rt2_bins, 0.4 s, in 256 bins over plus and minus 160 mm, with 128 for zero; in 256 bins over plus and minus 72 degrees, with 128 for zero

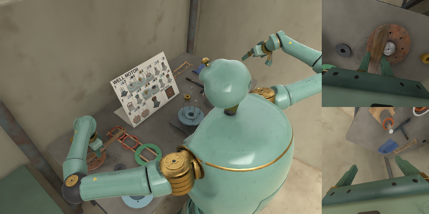R 342 -609 300, 55 -27 -79, 44 90 0, 110. L 516 356 73, 0 0 -100, 99 17 0, 29. Base. Camera -131 476 952, 55 -45 -70, -65 -76 -1

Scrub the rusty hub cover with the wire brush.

0 128 128 128 128 128 128 0 128 134 127 128 128 128 253 128 128 128
